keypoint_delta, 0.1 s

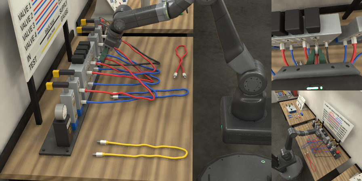R -192 890 1661, -47 88 5, 12 0 99, 13. Base. Camera 1025, -3 54 84, 100 5 0

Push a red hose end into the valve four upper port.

R493497499508503514505503488 B500500500
